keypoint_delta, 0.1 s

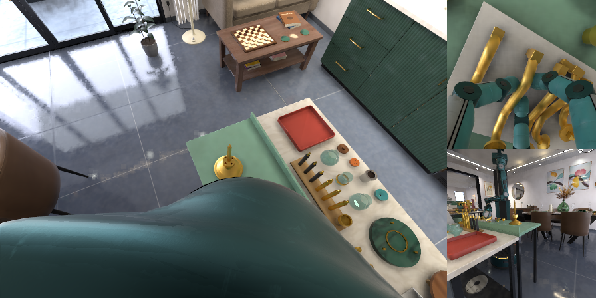R 262 886 27, 30 95 7, 38 -5 -92, 17, tips 0 -12 151, 16 9 152, -17 10 152. Base. Camera 1700, 0 89 46, 100 0 0

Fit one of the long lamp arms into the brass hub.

R500501500506499486494501514t500508497i498499500m503499499 B500500500
